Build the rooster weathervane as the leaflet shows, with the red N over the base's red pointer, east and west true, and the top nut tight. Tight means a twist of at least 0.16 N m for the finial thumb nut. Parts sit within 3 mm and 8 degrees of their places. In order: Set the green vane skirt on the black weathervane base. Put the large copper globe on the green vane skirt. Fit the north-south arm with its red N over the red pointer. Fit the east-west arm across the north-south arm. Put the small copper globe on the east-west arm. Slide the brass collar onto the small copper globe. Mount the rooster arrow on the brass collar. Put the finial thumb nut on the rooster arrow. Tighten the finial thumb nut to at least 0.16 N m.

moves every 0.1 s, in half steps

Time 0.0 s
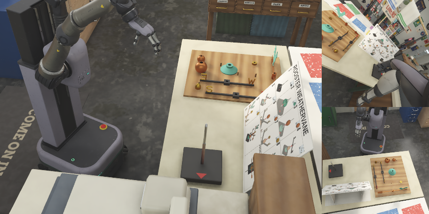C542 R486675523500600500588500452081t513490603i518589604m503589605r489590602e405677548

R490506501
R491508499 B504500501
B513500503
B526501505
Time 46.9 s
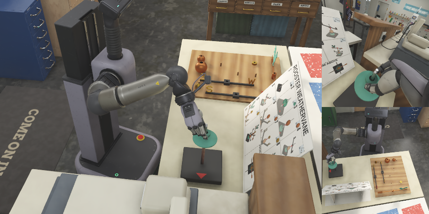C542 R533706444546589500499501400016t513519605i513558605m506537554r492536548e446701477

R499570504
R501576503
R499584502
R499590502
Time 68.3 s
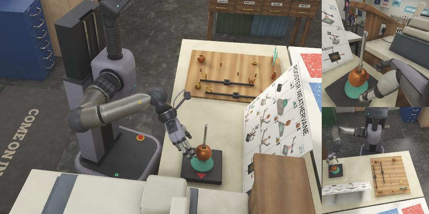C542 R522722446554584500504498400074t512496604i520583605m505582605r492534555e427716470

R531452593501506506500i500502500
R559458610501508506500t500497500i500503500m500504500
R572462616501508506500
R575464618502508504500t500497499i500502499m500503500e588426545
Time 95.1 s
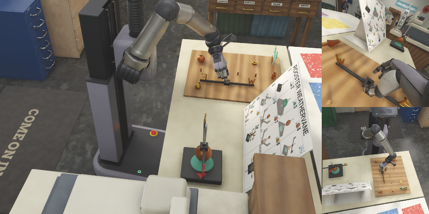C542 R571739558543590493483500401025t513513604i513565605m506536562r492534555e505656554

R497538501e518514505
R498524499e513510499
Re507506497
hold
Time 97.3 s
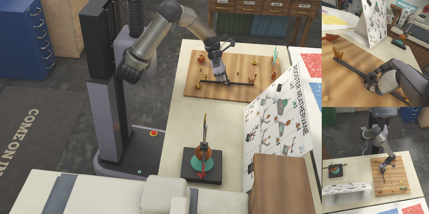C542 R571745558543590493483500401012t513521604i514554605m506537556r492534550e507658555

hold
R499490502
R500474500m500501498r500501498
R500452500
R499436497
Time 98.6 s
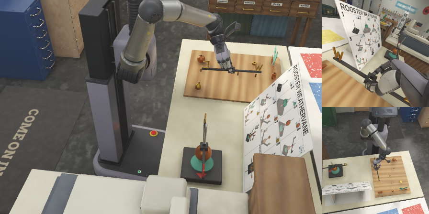C542 R569712538543590493484500401012t513521604i514554605m506538553r492535547e489647536

R488400403e463510386
R488402400e471524374
R481414393e472536373
R473428386e470550373
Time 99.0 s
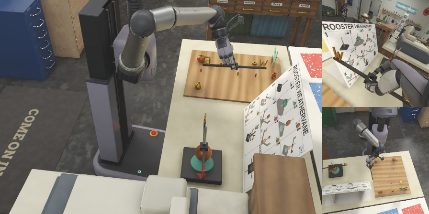C542 R567698523543590494485500401012t513521604i514554605m506538553r492535547e483650516

R462448381e463560376
R454466375t503518495r500501500e452562388
R445482374e445570395
R442494374e440574407
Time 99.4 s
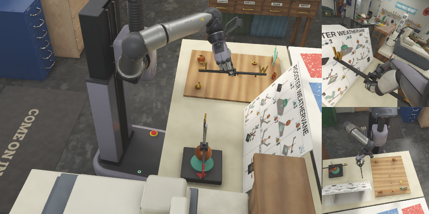C542 R560689500543590494485501401012t513521604i514554605m506538553r492536547e476660496

R440500378499498502500e445588410
R440502378e452600414
R440502378e462612421
R441504376498500499500e465614433
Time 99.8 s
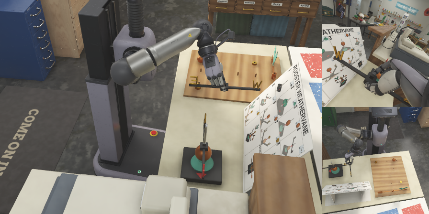C542 R551689482543590494486501401012t513521604i514554605m506538553r492536547e467676482

R440504375e468610447
R440504375e471598461
R442502379e475580473
R447502389e476568482
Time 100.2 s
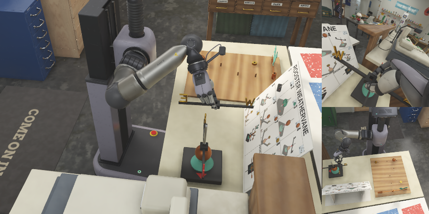C542 R540690458544590494486501401012t514521604i514554605m506538553r492536547e462693474

R454500407499500502500
R465500430
R477498456
R488498478
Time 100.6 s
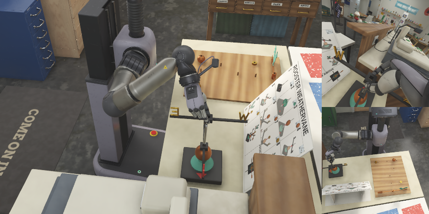C542 R533690444543590494486500401012t514521604i514554605m506538553r492536547e459700473

hold
hold
R501498503
hold
hold
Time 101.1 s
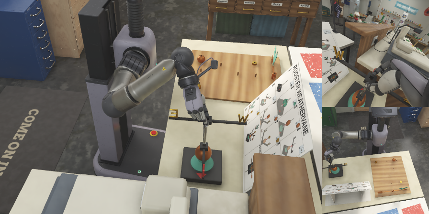C542 R533690443543590494486500401012t514521604i514554605m506538553r492536547e459700473

hold
hold
hold
R501496506
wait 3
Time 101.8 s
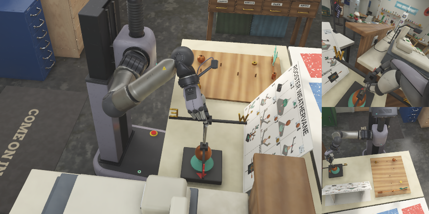C542 R533690443543590494486500401012t514521604i514554605m506538553r492536547e459700473

hold
R501500503497500501500
R501502503494502501500
R499502504492502502500
R499504504492502502500
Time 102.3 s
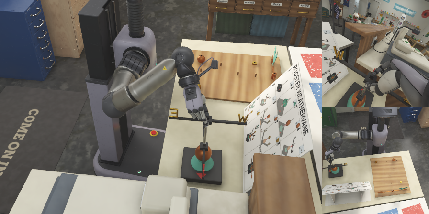C542 R533691443542590491486497401012t514521604i514554605m506538553r492536547e459700473

R499504504492502502500
R499504504492502502500
R499510504
R499516504494500501500t503518495i501484495
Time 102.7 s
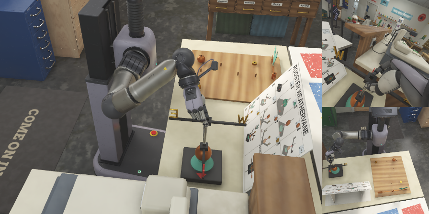C542 R533692444542590487485493401012t514521604i514554605m506538553r492536547e459702472

R501526503497500501500
R499536502
R499554502
R499572502
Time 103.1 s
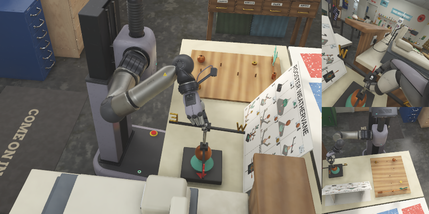C542 R533698444542590486485492402012t515522604i512555605m506538553r492536547e457706472

R501582503
R501580503
R501564503
R501548503t500517495i503482494
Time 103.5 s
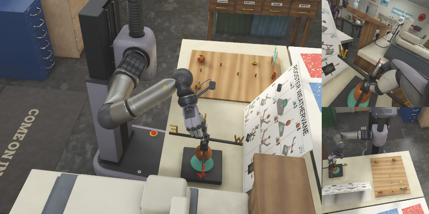C542 R533711444542590486485492402012t515522604i512555606m506538553r492536547e453714472

R501538503
R501532503
R499522502
hold
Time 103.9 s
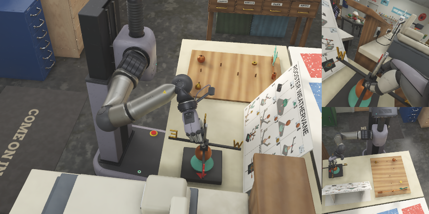C542 R533717444542590486485492402012t514522604i513554606m506538553r492536547e452717472

hold
R501498503
hold
hold
Rt500509498i502491498
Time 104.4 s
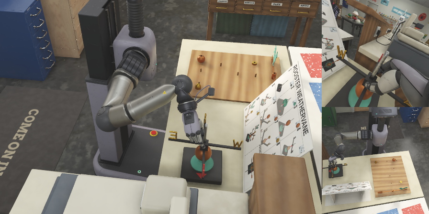C542 R533718444542590486485492402012t514522604i513555606m506538553r492536547e452718473

Rt500499500i500499500
Rt500498500i500501500
Rt500497500i500502500
Rt500497500i500503500
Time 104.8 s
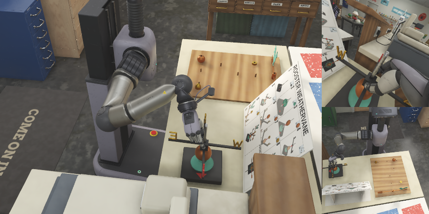C542 R533718444542590486485492402015t514520604i512556606m506538553r492536547e452718473

Rt500493500i500509499m500499502r500499502
Rt499494500i500509499m500500505r500499504
Rt499496500m500500506r500499504
Ri500502500m500500505r500499505
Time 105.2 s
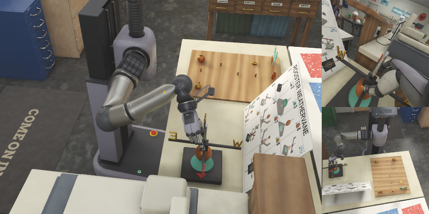C542 R533718444542590486485492402025t514514604i513565605m506537556r492535550e452718473

Rm500500505r500499504
Rr500499504
hold
R493490503
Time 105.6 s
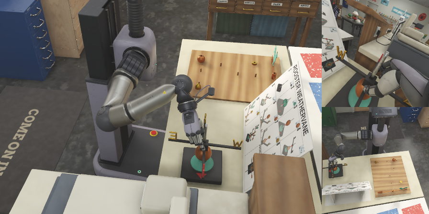C542 R533718444542590486485492402026t513513604i513565605m506537562r492534555e452718473

R482478505
R467460509
R451444515500498500500
R450438534502490501500t500497500i500503500e489500502
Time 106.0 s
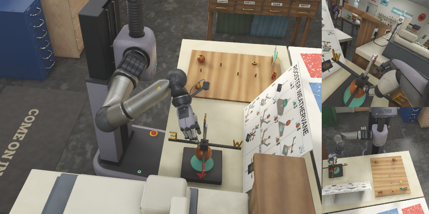C542 R527711445542590486485492401026t513513604i513565605m506537562r492534556e451718473

R463446562502480501500e486494503
R485460591503468502500t500494500i500507500e492492502
R503476613503458502500i500505500
R515486624503452502500t500493500i500507500
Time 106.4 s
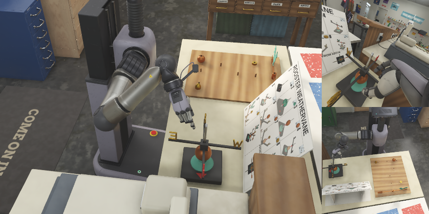C542 R524705460543590495504493400034t513507604i512572605m506537562r492534556e449718473

R522492628503450502500
R524494629506450502500t500493500i500506500
R525494630506450502500i500505500
R525494630506448502500t500493500i500507500
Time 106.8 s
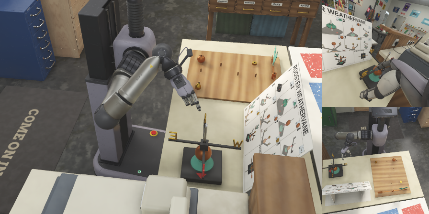C542 R528704482541591510532496405045t513500605i512579605m506537562r492534556e451715473

R525494630504448501500
R525496630504448501500t500493500i500506500
R526500633504450501500
R527504636506448502500t500495499i500504499
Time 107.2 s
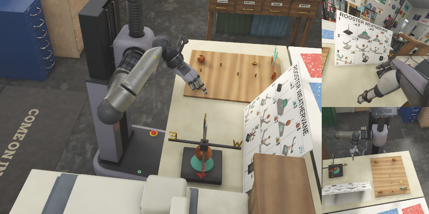C542 R531703501537591521555497416055t513493604i512586605m506537562r492534556e454708472

R525508638506448502500
R527512639504448501500t500497499i500504499
R526518640504450501500e547446505
R525524642504450501500
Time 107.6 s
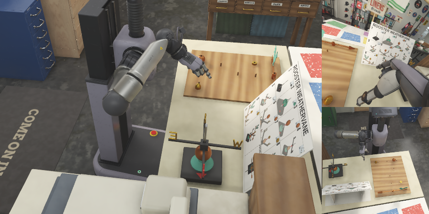C542 R535706527527590533579499438060t513490603i512588604m506537562r492534556e460699473

R525530642504450501500
R525532642503450499500
R525536642503452499500
R525536642502452501500
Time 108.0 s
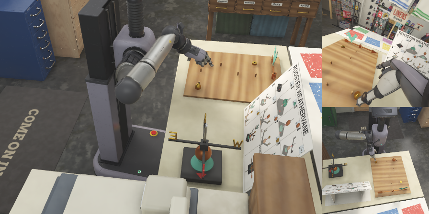C542 R538710547518590539591500459060t513489603i512588604m506537562r492534556e471688476

R525538642502452501500
R525538642503452499500e606446554
R524538644503452499500e612456563
R524538644503452499500e615466573
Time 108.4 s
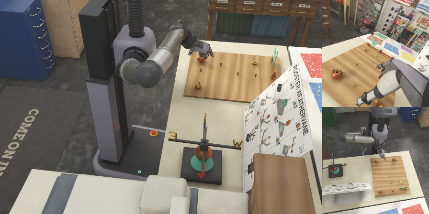C542 R542718573504590543599500489060t513489603i512588604m506537562r492534556e488678484

R525538645501452498500e616474583
R524542637501454498500
R521546623503460499500
R516550595503468499500
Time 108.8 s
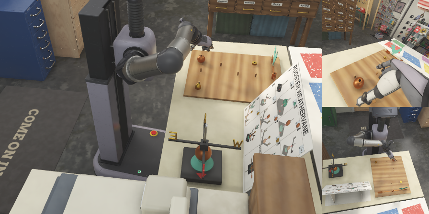C542 R546725595493590543599501514060t513489603i512588604m506537562r492534556e506674498

R510550560
R506542531501490498500
hold
hold
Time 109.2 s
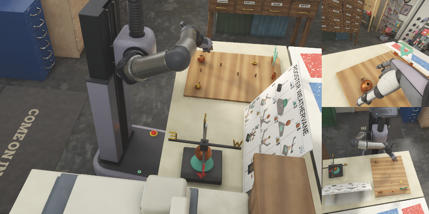C542 R546731600491590543598500521060t513489603i512588604m506537562r492534556e513676504

R501502503
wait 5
R500500500
hold
hold
hold
Ri501501500m499499503
Ri503501500m499502516
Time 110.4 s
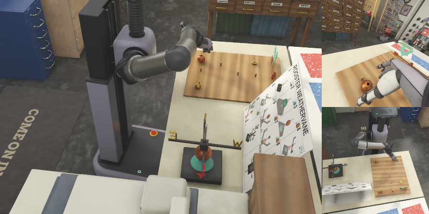C542 R547731600491590543598500521060t513489603i512588604m506537562r492534556e513676504

Ri506501500m498515533
Ri506501500m500543539
Rm501546528
Rm502536510
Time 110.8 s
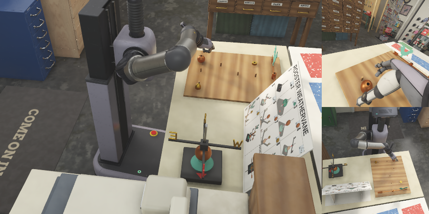C542 R547731600491590543598500521077t513489603i519587605m504570605r492534556e513676504

Rm501519500
Rm500509499
hold
hold
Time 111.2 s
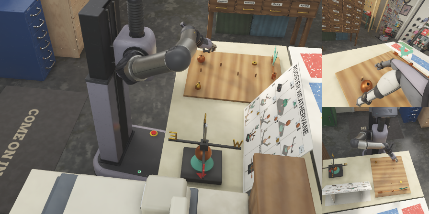C542 R547731600491590543598500521081t513489603i519588605m505589605r492534556e513676504

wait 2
R497514501t500510501i501491500m500491500
R497530501t500514501i501488500m500488500e514518500
R497546501t500516501i500488500m500488500
R499552502t500503500i500498500m500497500
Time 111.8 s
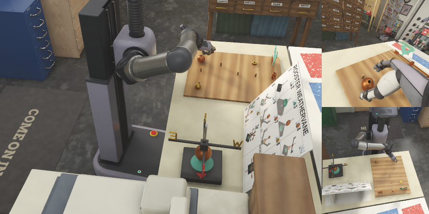C542 R546735600491590543598500521063t513502604i520576605m505579605r492534556e515678504

R499548502t500507500i500497500m500496500r500500499
R499540502t500503500i500496500m500497500r499500500
R499526502m500495500r499500500
Rt500502500i500499500m500499500r500500501
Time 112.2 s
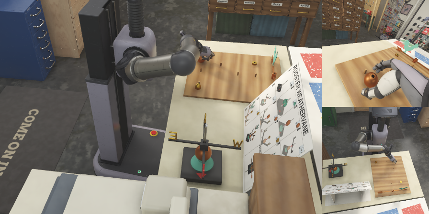C542 R546742600491590543598500521054t513507604i520572605m505575605r491534555e518681505

Rt500507500i500498500m500497500r501500499
Rt500504500i500495500m500495500r501500500
Rt500505500
Rt500504500i500495500m500495500
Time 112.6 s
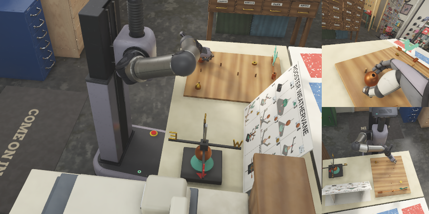C542 R546743600491590543598500521047t513511604i520569605m505571605r492534555e518682505

Ri500495500m500495500
Rt500504500i500495500m500495500
Rt500503500i500495500m500495500
Rt500504500i500495500m500495500
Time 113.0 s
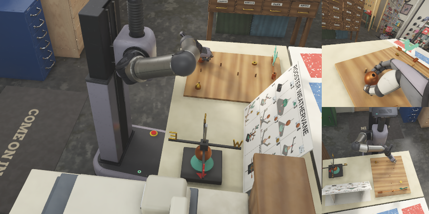C542 R546743600491590543598500521037t513515604i520564605m505565605r492534555e518682505

Rt500499500i500498500m500495500
Ri500501500m500495500
Rt500502500i500499500m500499500
Rt500509498i500496499m500499499r500500499
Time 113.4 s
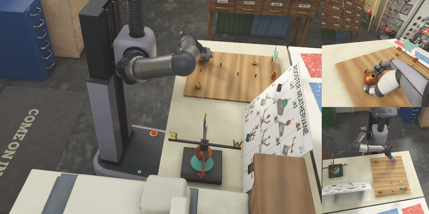C542 R546743600491590543598500521035t513514605i520562605m505561605r492534555e518682505

Rt501511498i500495499m500499499r500500497
Rt500508499i500496499
Rt501507499m500496499
Ri499495499r500500498
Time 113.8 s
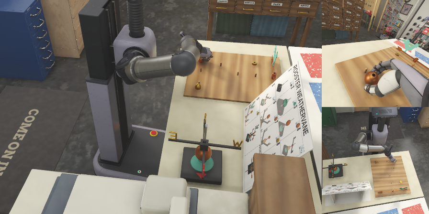C542 R546743600491590543598500521032t512517604i520561605m505562605r492534553e518682505

R499490502t501508499r500500498
R500474500t501509499r500500498
R500454500r500500498
R502438497m500496499r500500498
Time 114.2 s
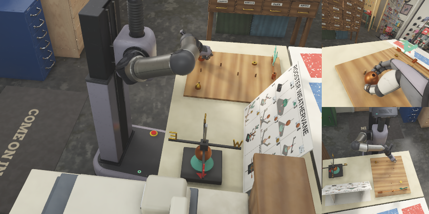C542 R546740600491590543598500521032t513517604i520561605m505562605r492534550e516680504

R506428487500504500500i499495499r500500498
R516420472500508500500t501510498r500501498
R527414453500514500500i499494499e452484463
R535406437500518500500m500495499e450492456
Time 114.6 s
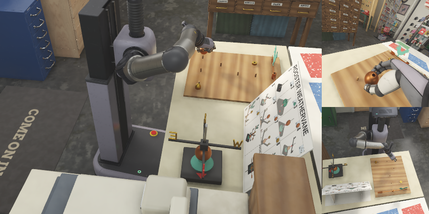C542 R548729597492590543598500518032t513517604i520561605m505561605r492534548e510675501

R540402426500522500500r499501499e448496455
R542398420500524500500e449496461
R543398418500524500500e454496469
R543398418499524502500e461494476
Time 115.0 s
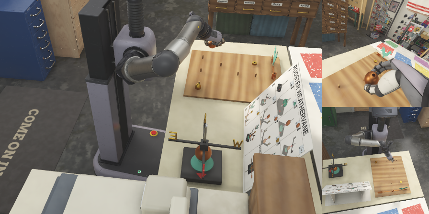C542 R556710583499590544600500504032t513517604i520561605m505561605r491536547e501674494

R541400417499524502500e466494482
R539402413500524500500e467494485
R530412405500524500500e465498481
R517424393500526500500e457506474
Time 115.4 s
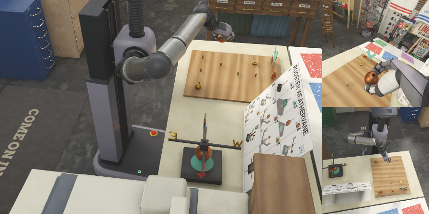C542 R563694568504590544599500490032t513517604i520561605m505561605r491536547e495674491

R502444383498526499500e449514465
R487464373498526499500e440526457
R475482370498526499500e433536453
R466492368499526502500t500511498r500501500e431546451
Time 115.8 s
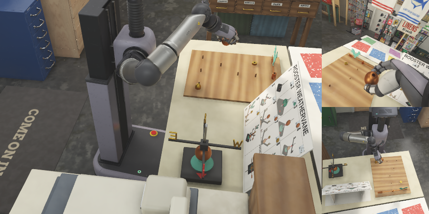C542 R562687547511590543597500475032t513517604i520561605m505561605r491536547e486677484

R463500369499524502500
R463500369499524502500
R462502371500524500500t501511498m500495498
R462502371500524500500
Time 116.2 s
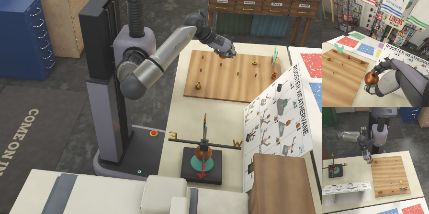C542 R556687525517590541592500462032t512517604i520561605m505561605r491536547e474686477

R462502371499524502500
R462502371497524501500
R462502371497524501500
R463502369497524501500
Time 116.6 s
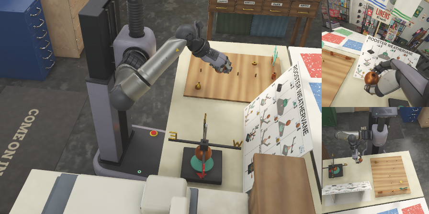C542 R550687503523590538586500449032t512517604i520561605m505561605r491537547e465695474

R463502369499524502500
R463500369500524500500
R462500371500524500500
R460502369500524500500
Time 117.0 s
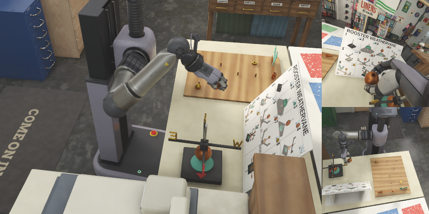C542 R544687480528590535578500438032t512517604i520561605m505561605r491537547e459701472

R462502371499524502500
R462502371499524502500
R463502376499524502500
R466502386498522499500
